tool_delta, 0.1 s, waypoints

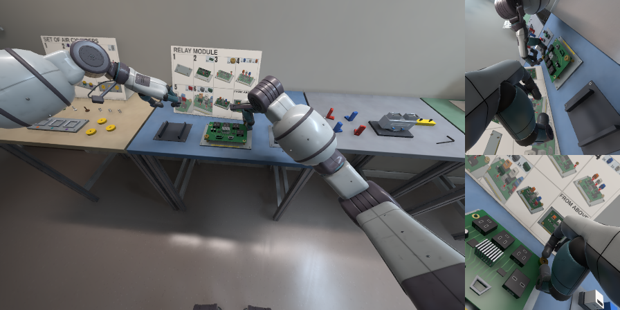R 65 460 563, -1 100 5, -11 -5 99, 5, tips 22 40 133, 27 76 135, 9 55 79. L -262 359 562, 8 87 49, -100 6 5, 17, tips 25 -32 133, 25 -85 135, 9 -54 92. Base. Camera 494, 0 77 64, 100 0 0

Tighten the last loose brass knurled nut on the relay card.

R499499502500500499502t500498500i500501500m500499500 L500499500500500499501t500500500i500500500m500500500 B500500500
